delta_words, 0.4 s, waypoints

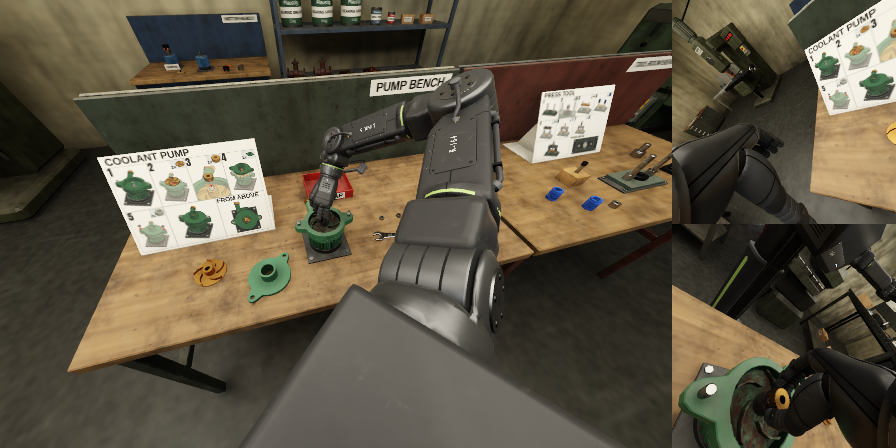R -33 466 458, -16 99 5, -27 0 -96, 23, tips 14 19 104, 20 54 105, 5 55 104, -8 34 48, -18 34 43. L -476 294 121, 0 100 0, 83 0 -56, 81, tips 13 10 103, 18 -89 104, 3 -90 105, -11 -90 102, -24 -88 86. Base. Head -56 48. Camera 599, 0 74 67, 100 0 0

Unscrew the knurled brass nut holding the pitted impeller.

R left 4 tipnear 2 cw 38 tipright 3 open 15t500494500i500509501m500509501r500499504l500499503 L right 0 tipaway 0 B500500500 E501500
